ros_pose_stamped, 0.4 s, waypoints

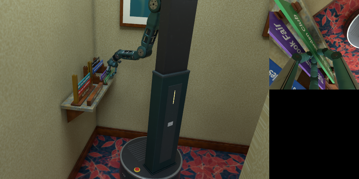R 520 141 828, 20 24 -95, -97 21 -16, 5, tips 0 -6 153, 16 9 153, -7 4 153. Base. Camera -1116 934 1529, 76 -50 -42, -53 -85 5
pose: {position: {x: 0.5203, y: 0.1410, z: 0.8278}, orientation: {x: -0.630, y: 0.760, z: 0.026, w: 0.156}}
gripper: {position: 0.0052}
thumb: {thumb_x: 0.0000, thumb_y: -0.0065, thumb_z: 0.1532}
index: {index_x: 0.0158, index_y: 0.0091, index_z: 0.1529}
middle: {middle_x: -0.0069, middle_y: 0.0040, middle_z: 0.1528}
base: {forward: 0.0000, left: 0.0000, turn_left: 0.000}

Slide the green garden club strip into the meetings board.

pose: {position: {x: 0.5175, y: 0.1385, z: 0.8684}, orientation: {x: -0.630, y: 0.761, z: 0.026, w: 0.154}}
gripper: {position: 0.0278}
thumb: {thumb_x: 0.0000, thumb_y: 0.0200, thumb_z: 0.1339}
index: {index_x: -0.0168, index_y: -0.0102, index_z: 0.1277}
middle: {middle_x: 0.0235, middle_y: -0.0132, middle_z: 0.1253}
base: {forward: -0.0002, left: 0.0000, turn_left: 0.000}
